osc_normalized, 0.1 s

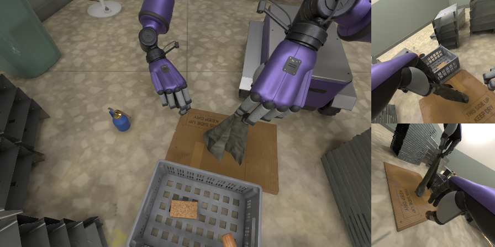R 562 -550 129, 23 23 -94, 67 67 33, 33, tips 27 52 218, 41 111 219, 11 112 219, -17 70 116, -37 68 104. L 676 -283 331, 0 -17 -98, -99 14 -2, 0, tips 27 -69 218, 41 -88 220, 11 -87 219, -18 -75 98, -39 -73 89. Camera 1058 -383 803, -51 -15 -85, -27 96 0

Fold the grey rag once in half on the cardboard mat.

[0.000, 0.000, 0.000, 0.000, 0.000, 0.000, 0.61, 0.000, 0.000, 0.000, 0.000, 0.000, 0.000, 0.000, 0.000, 0.000, 0.000, 0.000, 0.000, 0.000, 0.000, 0.000, -0.030, 0.003, 0.130, 0.009, -0.002, -0.054, 1.00, 0.000, 0.000, 0.000, 0.000, 0.000, 0.000, 0.000, 0.000, 0.000, 0.000, 0.000, 0.000, 0.000, 0.000, 0.000]
